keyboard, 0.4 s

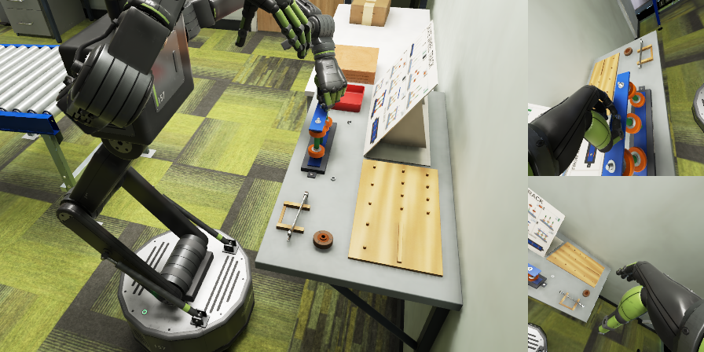R 4 317 709, 0 100 0, 96 0 -27, 96, tips 15 -12 123, 21 106 124, 4 106 125, -13 107 122, -28 104 102. L 151 657 1022, 0 100 0, -25 -1 97, 1, tips 17 -34 106, 18 -57 107, 7 -44 65, -10 -41 58, -21 -41 52. Base. Camera 1599, -2 67 75, 100 3 0

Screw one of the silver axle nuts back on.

L> a2 s1 e41 x1 middle 0 -1 -1 ring -1 -1 -1
